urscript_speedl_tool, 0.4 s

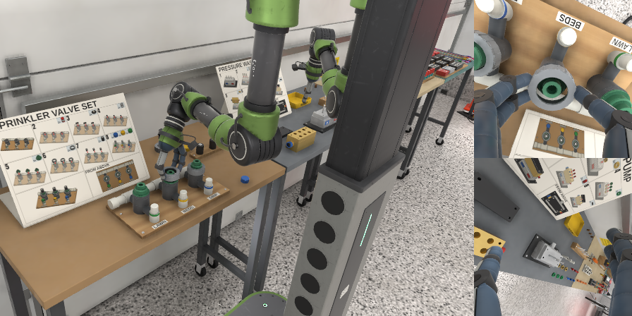R 332 533 1570, -8 71 70, -8 -71 71, 126, tips 0 -75 146, 12 74 147, -12 74 147. L -136 683 1052, -1 100 0, -46 -1 -89, 49, tips 0 33 145, 12 -34 147, -12 -33 146. Camera 792, 5 50 86, 99 -11 0

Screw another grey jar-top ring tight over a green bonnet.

speedl(in_tool([0.000, 0.000, 0.000, 0.00, 0.00, 0.00]), a=5) # right
rq_move(0) # right
set_thumb([0.000, 0.000, 0.000]) # right
set_index([0.000, 0.000, 0.000]) # right
set_middle([0.000, 0.000, 0.000]) # right
speedl(in_tool([0.001, 0.000, 0.006, 0.00, 0.01, -0.05]), a=5) # left
rq_move(185) # left
set_thumb([0.000, 0.000, 0.000]) # left
set_index([0.000, 0.000, 0.000]) # left
set_middle([0.000, 0.000, 0.000]) # left
